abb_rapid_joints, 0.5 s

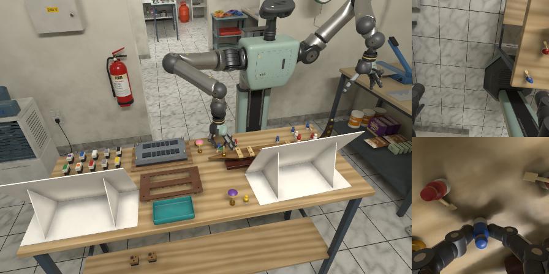R joints 125 71 -136 124 -74 2 71, 402 -379 27, 0 0 -100, 38 92 0, 12, tips 0 -15 144, 23 85 142, 0 14 146, -23 84 143. L joints -7 142 17 121 -61 45 -125, 418 342 266, 0 0 -100, 0 -100 0, 126, tips 0 76 145, 23 -102 129, 0 -74 147, -23 -102 129. Torso joints 679. Base. Camera 1442 -633 850, -80 15 -58, 20 98 -3
T_ROB_R: MoveAbsJ [125.4,70.7,-135.8,123.8,-74.1,2.5,71.4], vmax, fine, tool0;
T_ROB_R: g_MoveTo 11.5;
T_ROB_R: Set_thumb [0.0,-15.0,144.4];
T_ROB_R: Set_index [23.0,84.6,142.4];
T_ROB_R: Set_middle [0.0,14.2,146.0];
T_ROB_R: Set_ring [-23.0,83.7,143.3];
T_ROB_L: MoveAbsJ [-6.6,141.8,17.3,121.0,-61.3,45.0,-125.4], vmax, fine, tool0;
T_ROB_L: g_MoveTo 126.1;
T_ROB_L: Set_thumb [0.0,75.5,145.0];
T_ROB_L: Set_index [23.0,-102.4,129.2];
T_ROB_L: Set_middle [0.0,-74.1,146.5];
T_ROB_L: Set_ring [-23.0,-102.4,129.2];
Set_torso [679.4];
Set_base [0.0,0.0,0.0];

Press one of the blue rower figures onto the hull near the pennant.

T_ROB_R: MoveAbsJ [126.8,71.0,-134.8,124.3,-75.9,3.8,71.7], vmax, fine, tool0;
T_ROB_R: g_MoveTo 0.0;
T_ROB_R: Set_thumb [0.0,2.0,136.1];
T_ROB_R: Set_index [23.0,80.0,144.2];
T_ROB_R: Set_middle [0.0,-13.0,131.5];
T_ROB_R: Set_ring [-23.0,88.4,140.0];
T_ROB_L: Set_thumb [0.0,75.7,144.9];
T_ROB_L: Set_index [23.0,-103.1,128.7];
T_ROB_L: Set_ring [-23.0,-103.1,128.7];
Set_base [0.0,-0.1,0.0];
